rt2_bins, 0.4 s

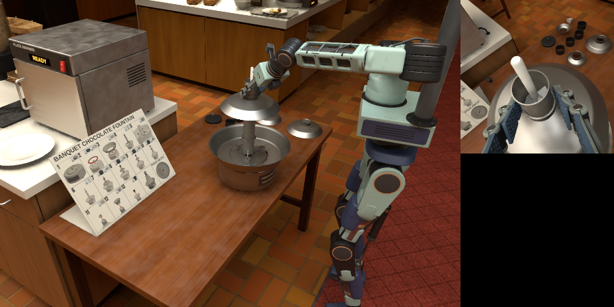R 478 109 379, 53 -47 -71, -67 -74 0, 52. Base. Camera 151 1313 923, 27 -80 -54, -95 -33 1

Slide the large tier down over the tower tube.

0 128 127 120 128 128 128 184 128 128 128
